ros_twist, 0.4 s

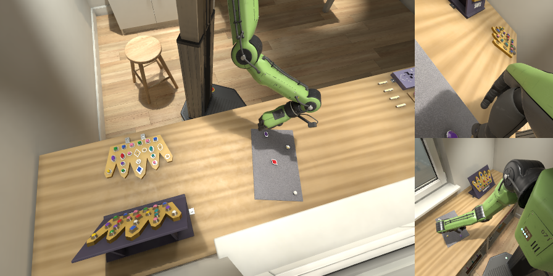R 324 -385 82, -12 12 -99, -85 -53 4, 15, tips 15 26 124, 15 68 126, 6 44 74, -10 40 66. Base. Camera 202 -855 882, -12 40 -91, 96 29 0

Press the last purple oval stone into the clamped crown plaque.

twist: {linear: {x: 0.044, y: 0.021, z: 0.015}, angular: {x: 0.05, y: -0.01, z: -0.02}}
gripper: {position: 0.015}
thumb: {thumb_x: 0.000, thumb_y: 0.000, thumb_z: 0.000}
index: {index_x: 0.000, index_y: 0.000, index_z: 0.000}
middle: {middle_x: 0.000, middle_y: 0.000, middle_z: 0.000}
ring: {ring_x: 0.000, ring_y: 0.000, ring_z: 0.000}
cmd_vel: {linear: {x: 0.000, y: 0.000}, angular: {z: 0.000}}
